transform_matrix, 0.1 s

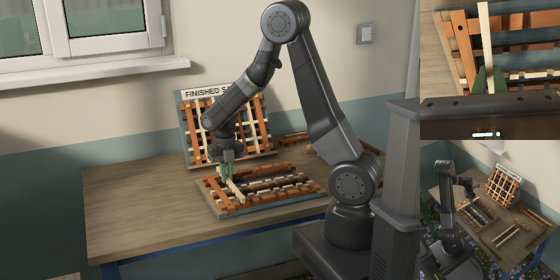R 411 237 850, -1 0 -100, 0 -100 0, 11. Base. Camera -788 621 1481, 90 -25 -36, -29 -95 -6
matrix: 1.000 -0.003 -0.008 0.411 -0.003 -1.000 -0.004 0.237 -0.008 0.004 -1.000 0.850; gripper: 0.011
base: 0.000 0.000 0.000

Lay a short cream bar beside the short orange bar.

matrix: 1.000 -0.003 -0.008 0.411 -0.003 -1.000 -0.004 0.237 -0.008 0.004 -1.000 0.847; gripper: 0.000
